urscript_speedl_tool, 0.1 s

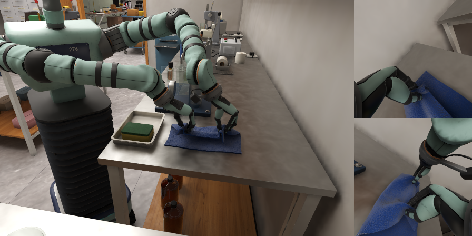R 37 377 622, 14 98 17, 93 -7 -36, 2, tips 13 32 104, 18 47 105, 3 47 105. L 162 376 606, -1 100 -2, -97 -1 23, 2, tips 12 -27 105, 17 -42 105, 3 -42 105. Camera 427, 1 48 88, 100 -3 0

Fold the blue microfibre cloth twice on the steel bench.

speedl(in_tool([-0.057, 0.007, 0.035, 0.06, 0.03, 0.01]), a=5) # right
rq_move(255) # right
set_thumb([0.000, 0.000, 0.000]) # right
set_index([0.000, 0.000, 0.000]) # right
set_middle([0.000, 0.000, 0.000]) # right
speedl(in_tool([0.049, -0.002, 0.043, 0.06, -0.07, -0.01]), a=5) # left
rq_move(255) # left
set_thumb([0.000, 0.000, 0.000]) # left
set_index([0.000, 0.000, 0.000]) # left
set_middle([0.000, 0.000, 0.000]) # left
